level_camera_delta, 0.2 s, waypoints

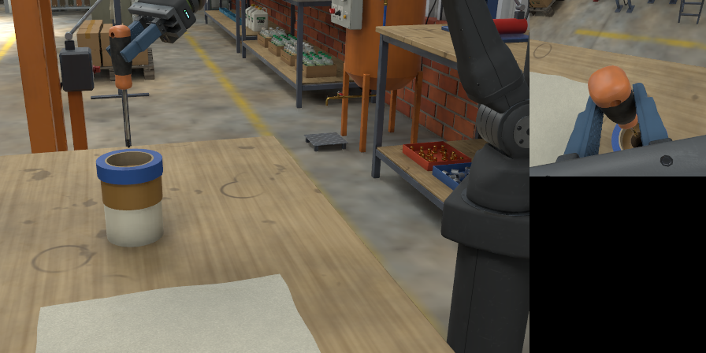R -231 188 1048, -61 52 -59, -69 0 72, 33. Camera 515, 0 36 93, 100 0 0

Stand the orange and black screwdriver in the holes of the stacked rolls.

R500521500500500500490
